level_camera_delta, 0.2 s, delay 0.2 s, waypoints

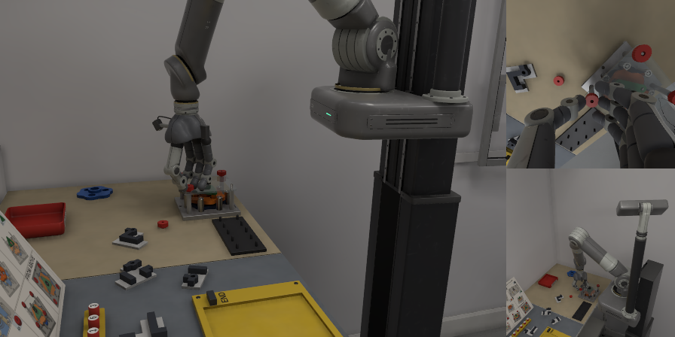R -157 371 1153, 0 100 0, 54 0 84, 20, tips 0 -20 174, 30 16 176, 0 23 178, -30 15 176. Base. Camera 467, 0 28 96, 100 -2 0

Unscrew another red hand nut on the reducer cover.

R501499501500391500485t500508497i500500500m500490497r500499500 B500500500
